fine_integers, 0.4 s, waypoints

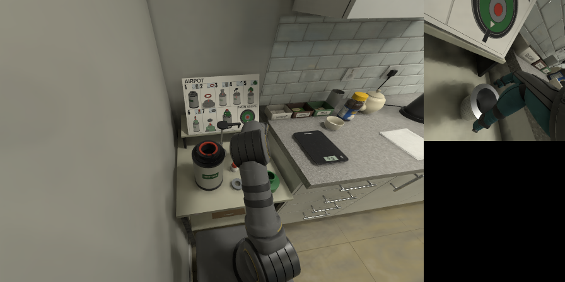R 576 -191 867, 1 -1 -100, 74 -67 1, 81, tips 12 -10 103, 18 86 105, 3 90 105. Base. Camera 21 148 1480, 70 -9 -71, -13 -99 0
57607,-19087,86695,28638,12628,69,8060,1249,-1008,10334,1755,8557,10536,304,8980,10540,0,0,0

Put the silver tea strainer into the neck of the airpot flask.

57615,-19042,85276,28640,12625,76,8060,1254,-1038,10359,1768,8860,10448,307,8999,10538,-1,16,3
